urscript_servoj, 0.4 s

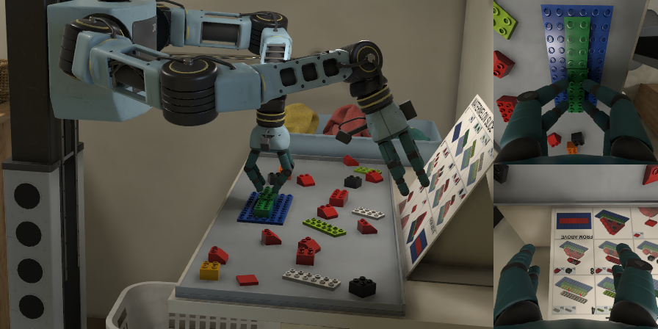R joints 79 41 -72 79 62 -75 -54, 663 -248 176, 48 0 -88, 0 100 0, 112, tips 19 -66 131, 19 66 131, -19 66 131, -19 -66 131. L joints 89 20 -104 106 -96 81 -94, 384 24 62, 0 7 -100, -100 3 0, 18, tips 18 17 131, 19 -17 131, -19 -18 131, -19 18 131. Torso joints 678. Base. Camera 552 -1675 559, -12 96 -26, 99 13 3
servoj([1.3723, 0.7229, -1.2549, 1.3720, 1.0905, -1.3058, -0.9423]) # right
rq_move(0) # right
set_thumb([0.019, -0.066, 0.131]) # right
set_index([0.019, 0.066, 0.131]) # right
set_middle([-0.019, 0.066, 0.131]) # right
set_ring([-0.019, -0.066, 0.131]) # right
servoj([1.5503, 0.3453, -1.8067, 1.8518, -1.6672, 1.4132, -1.6481]) # left
rq_move(214) # left
set_thumb([0.018, 0.017, 0.131]) # left
set_index([0.019, -0.017, 0.131]) # left
set_middle([-0.019, -0.018, 0.131]) # left
set_ring([-0.019, 0.018, 0.131]) # left
set_torso([0.678])
set_base([0.000, 0.000, 0.0000])

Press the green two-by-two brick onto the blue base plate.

rq_move(255) # left
set_thumb([0.018, -0.003, 0.124]) # left
set_index([0.019, 0.009, 0.120]) # left
set_middle([-0.019, 0.009, 0.120]) # left
set_ring([-0.019, -0.009, 0.120]) # left
